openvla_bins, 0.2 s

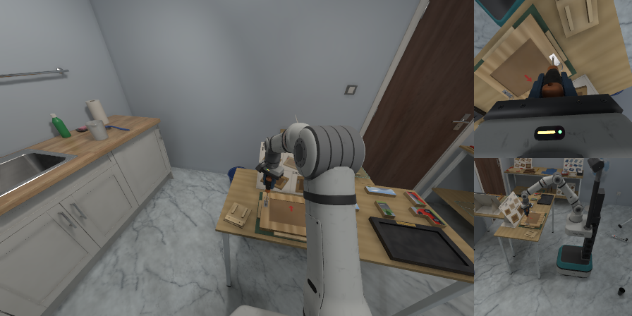R 159 132 792, 1 83 55, -73 -37 57, 33. Base. Camera 1531, 0 -83 -55

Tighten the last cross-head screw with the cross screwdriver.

128 128 129 127 162 151 1 128 128 128
